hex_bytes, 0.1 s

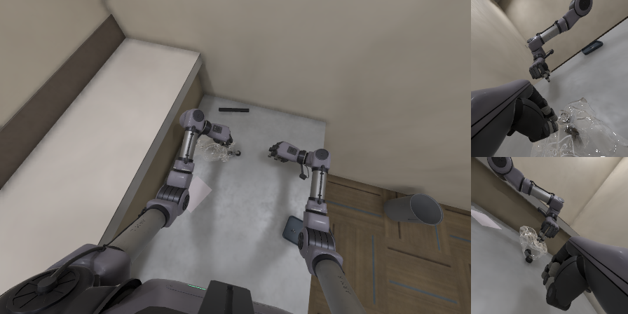R 177 733 294, -49 84 24, -75 -54 37, 0, tips 23 46 82, 21 48 125, 5 44 75, -11 40 67, -27 37 63. L -43 716 342, 24 97 -4, -96 25 15, 0, tips 15 -36 124, 21 -49 125, 5 -46 125, -12 -43 56, -28 -40 51. Base. Camera 810, 0 93 36, 100 0 0

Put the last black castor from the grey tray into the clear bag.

81689488C7EE7F3809FFF7FC7FF7F38008008008008008008008008008008008008038057E17F280680DFFF800800800800800800800800800800800800800800800800800800
